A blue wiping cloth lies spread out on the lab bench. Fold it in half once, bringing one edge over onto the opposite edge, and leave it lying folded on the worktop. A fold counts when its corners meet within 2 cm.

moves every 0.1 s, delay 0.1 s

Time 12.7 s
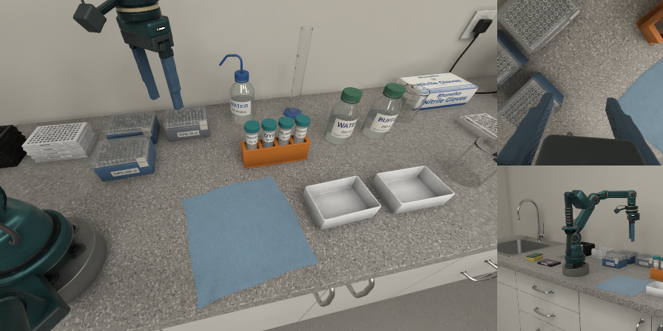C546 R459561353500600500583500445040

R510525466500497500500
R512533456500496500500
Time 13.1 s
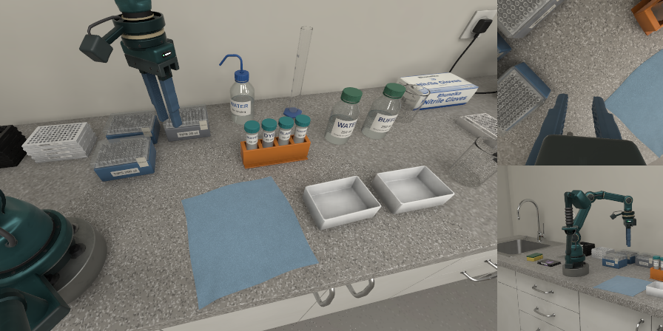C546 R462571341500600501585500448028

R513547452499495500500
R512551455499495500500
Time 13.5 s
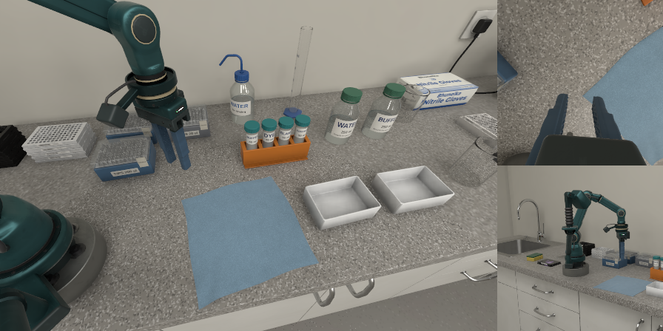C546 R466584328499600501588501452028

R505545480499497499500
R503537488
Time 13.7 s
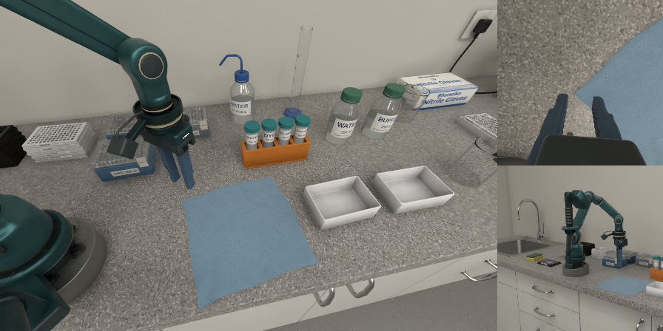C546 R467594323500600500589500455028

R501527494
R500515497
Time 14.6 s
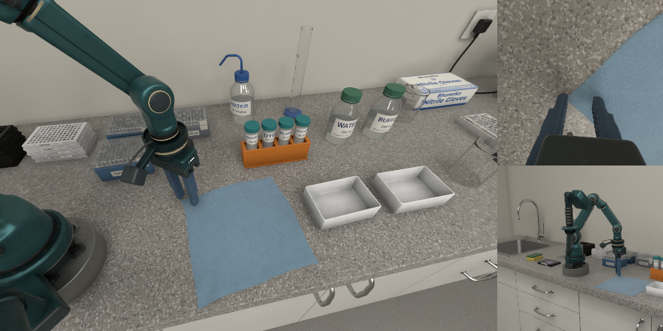C546 R468601321500600500589500455028

R503509498
R501508499
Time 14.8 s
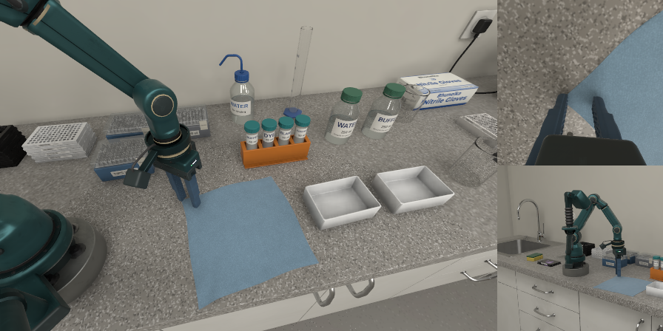C546 R469603321499600500589501455028

R501506500
hold
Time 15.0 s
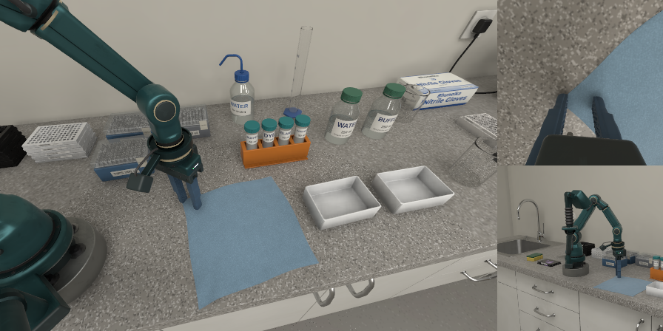C546 R469604321499600501589501455028

R500502500
hold
R500502500500500500490
R500502500500500500490
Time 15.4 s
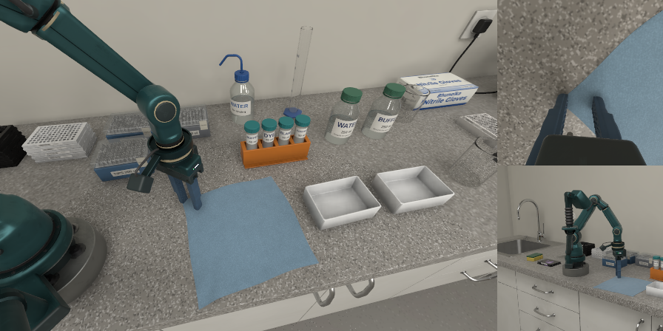C546 R469604321499600501589501455028

R500502500500500500490
R500502500500500500491
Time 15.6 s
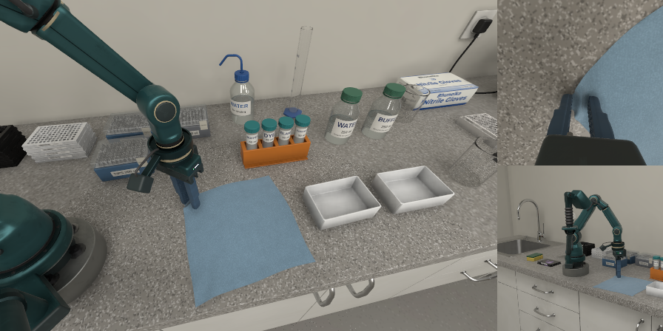C546 R469604321500600501589501455017

R499502500500500500495
hold
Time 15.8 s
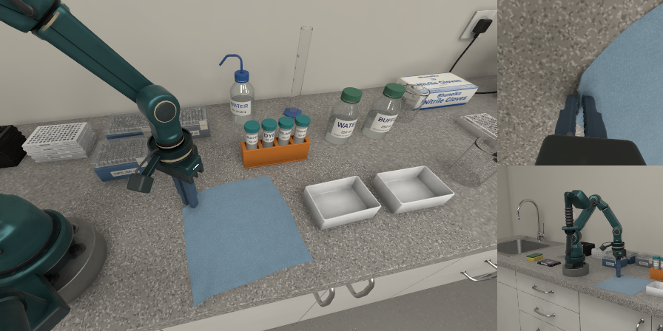C546 R469604321500600501589501455003

hold
hold
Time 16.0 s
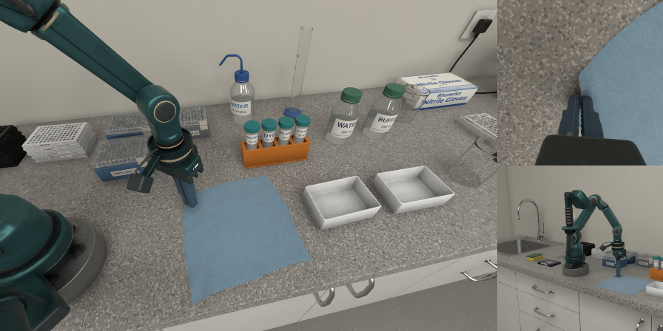C546 R469604321500600501589500455003

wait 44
R505494497499502500500
R512486493499505500500
R525480486499509500500
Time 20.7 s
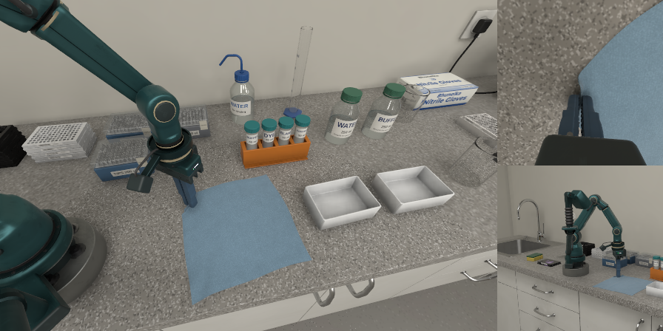C546 R469603320500600500589500455003

R536480479500511500500
R538485474500515500500
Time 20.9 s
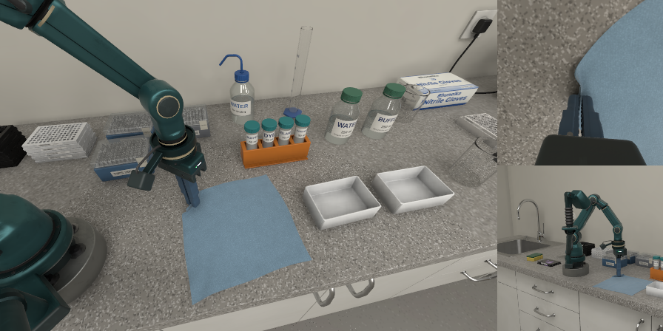C546 R473600318500600500587500450003

R535491471500518500500
R528496470499522500500
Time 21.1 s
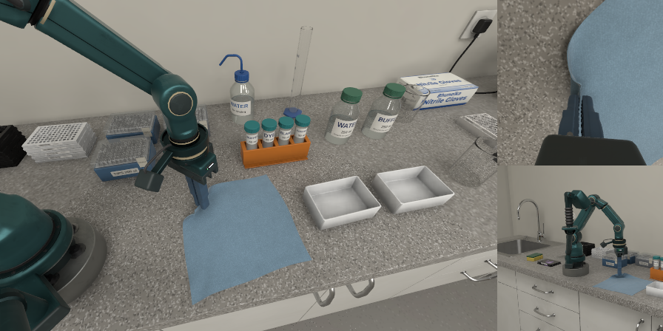C546 R480597314499600500582501443003

R523499471499524499500
R519500471499525499500
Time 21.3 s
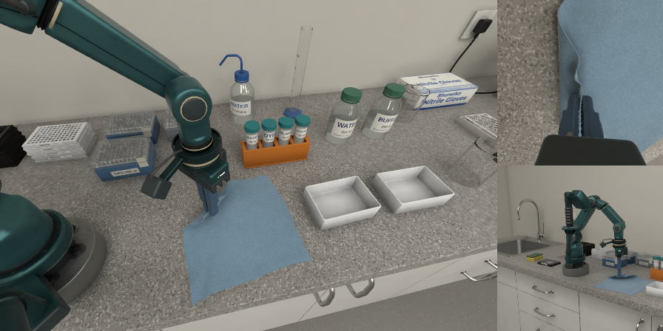C546 R484597309499600500575501434003

R516500472499526499500
R514499474499526500500
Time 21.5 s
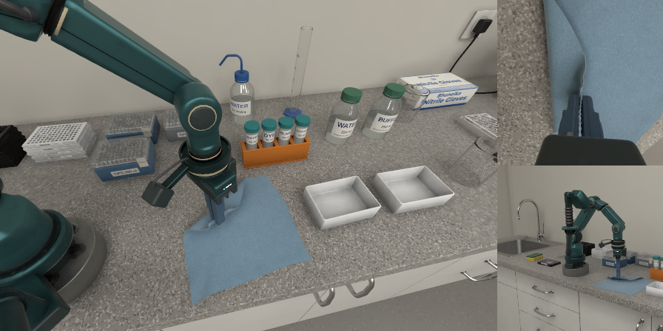C546 R487597305500600500565500424003

R511497477499526500500
R510495479500526500500
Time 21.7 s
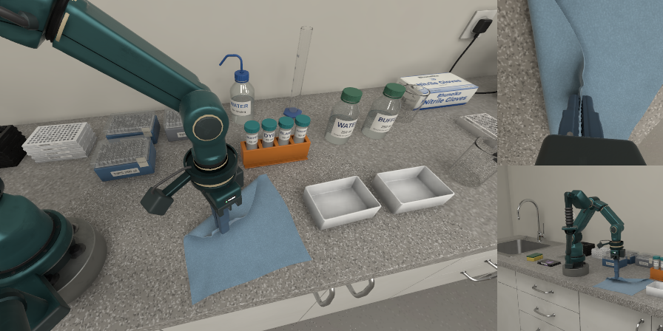C546 R489597300499600500553500415003

R509493480500526499500
R508492481500526500500
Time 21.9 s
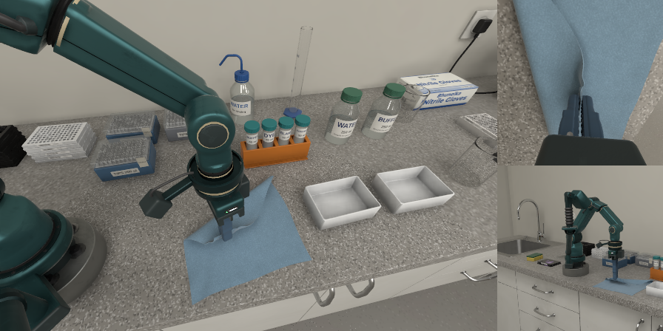C546 R491596297500600500541500409003

R508492481499526500500
R508492482499526500500
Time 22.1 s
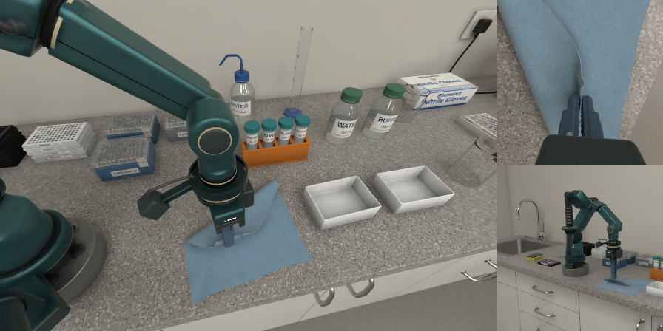C546 R492595295500600500531500405003

R507493482499526500500
R505495483500526500500
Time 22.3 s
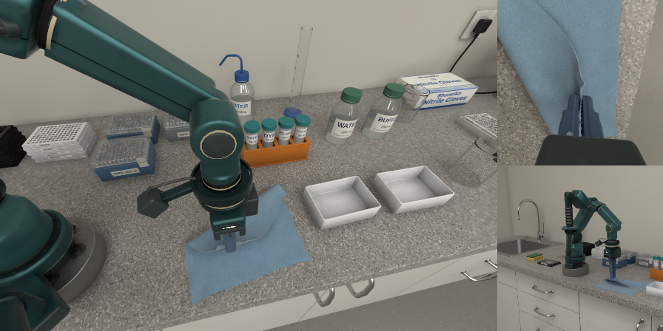C546 R493593291500600500513500401003

R503497482500526499500
R498499482500526500500
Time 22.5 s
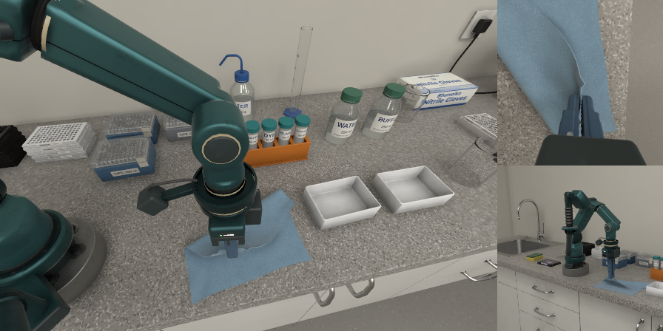C546 R494592288500600500499500400003

R493500481499526500500
R487500480499526500500
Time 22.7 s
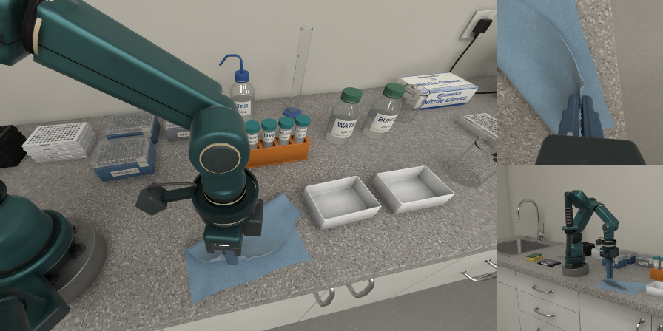C546 R494592285500600500484500401003

R484500481499524500500
R487500486500518500500
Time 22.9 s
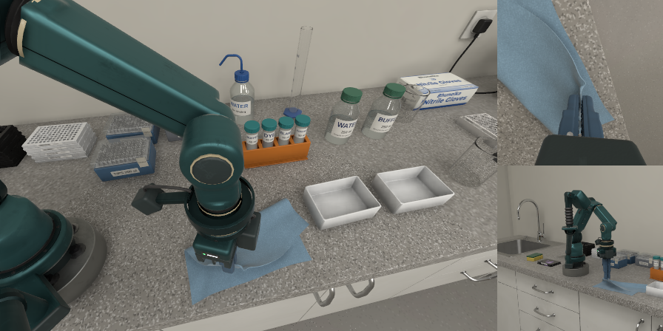C546 R492592282500600500470499405003

R492500492500510500500
hold
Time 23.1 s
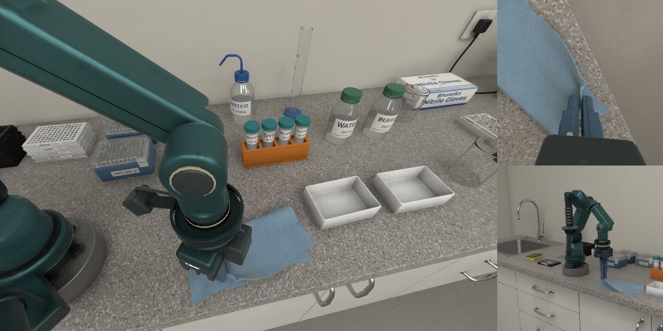C546 R490592280500600500460500408003

R499500499
hold
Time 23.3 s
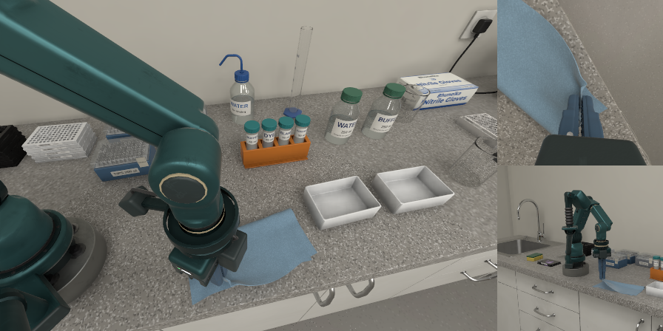C546 R489592279500600500459500409003

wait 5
R499500499
R496502496500502500500
R492506493500504500500
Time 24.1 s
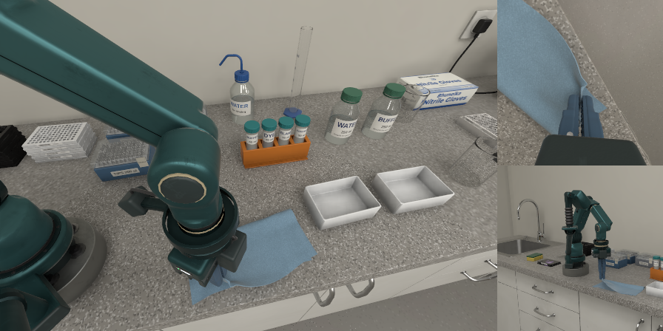C546 R489592279500600500459499409003

R485518497500506500500
R480529503500505500500
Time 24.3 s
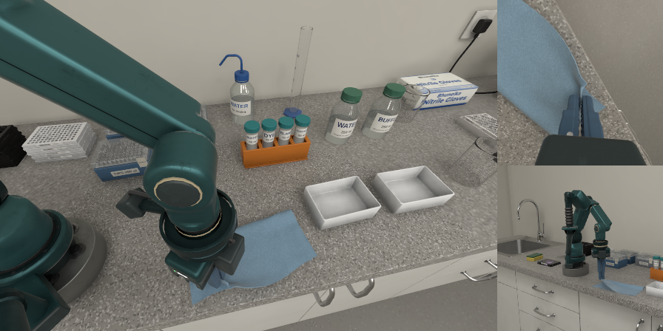C546 R488593278500600500457499410003

R482529506
R489521504500502500525
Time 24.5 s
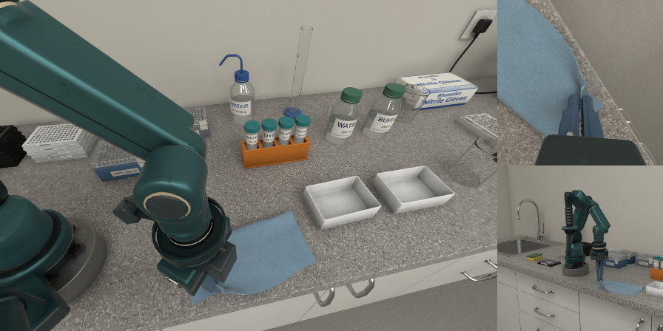C546 R485597278500600500454500411003

hold
hold
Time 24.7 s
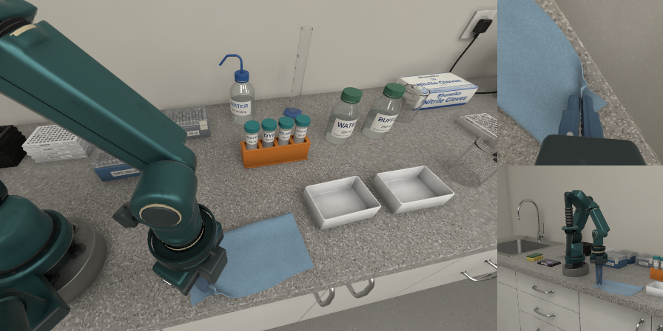C546 R483601279500600500453500412020

hold
R499500499
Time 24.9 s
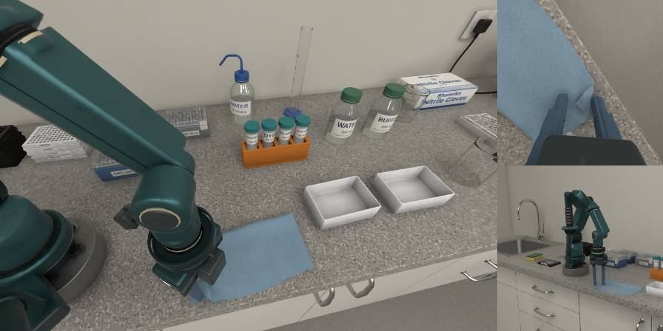C546 R483602279500600500453500412028

R496501493
R492501485
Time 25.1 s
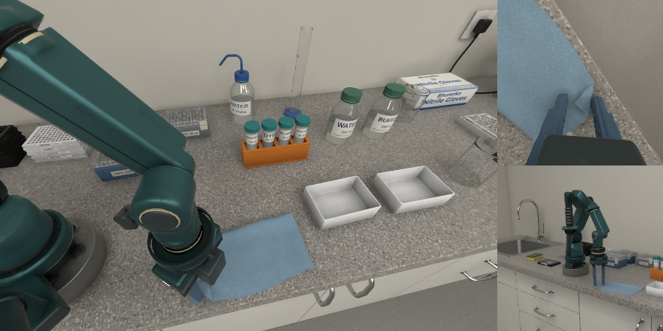C546 R482602279500600500453500412028

R489502479
R488502478
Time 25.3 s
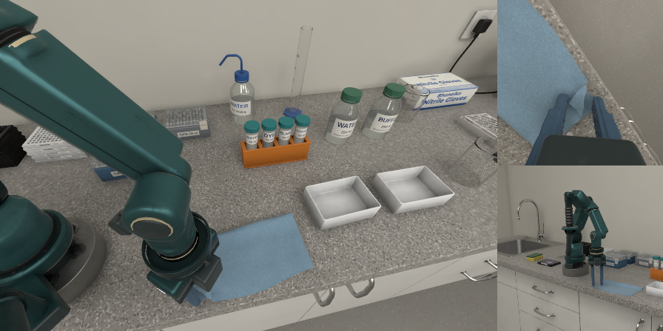C546 R481602276500600500453500412028

R491503483
R494504489
